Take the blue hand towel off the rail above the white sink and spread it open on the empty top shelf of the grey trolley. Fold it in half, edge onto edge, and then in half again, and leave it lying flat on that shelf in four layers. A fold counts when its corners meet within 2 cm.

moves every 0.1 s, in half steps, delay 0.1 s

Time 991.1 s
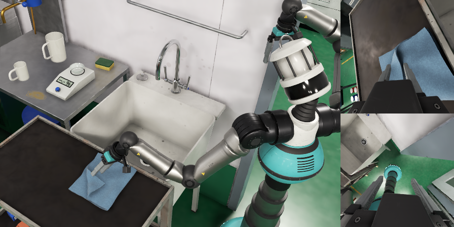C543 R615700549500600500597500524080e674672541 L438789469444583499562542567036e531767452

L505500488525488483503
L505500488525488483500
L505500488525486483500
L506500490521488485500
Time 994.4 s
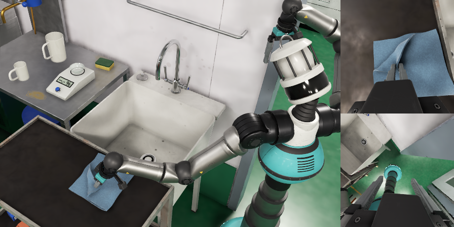C543 R616700549500600500597500524080e675672541 L439797461464591522552500585009e525762452

L497500499
L496494500
L493488499
L493480499498502501500
L489476501496508500500
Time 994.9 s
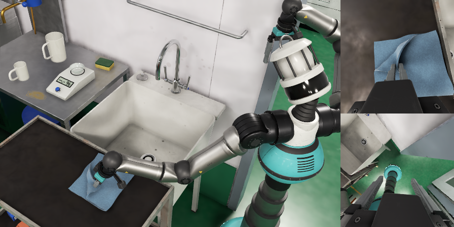C543 R616700549500600500597500524080e674672541 L438796460464591522552500585009e524761452

L487476500491512500500
L484482499487518500500
L483488497483524502500
L483490497481526503500
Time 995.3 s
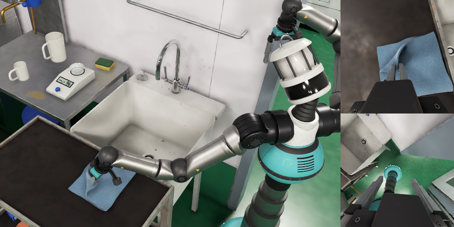C543 R616700549500600500597500524080e674672541 L435791460466592519560506580009e520756451

L484490499481526503500
L482490500480526501500
L482492500480528501500
L479496499479528504500
